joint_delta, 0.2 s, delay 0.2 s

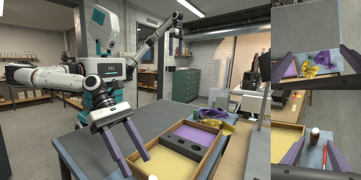R joints 94 53 -99 88 -119 49 48, 692 -325 112, 71 0 -71, 0 -100 0, 60. L joints -20 142 40 64 132 -115 11, 416 387 425, 0 0 -100, 0 100 0, 128. Torso joints 351. Base. Camera 892 -532 364, -68 70 -20, 72 70 -1

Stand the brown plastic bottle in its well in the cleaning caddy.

R482476500459500480491488 B500500500
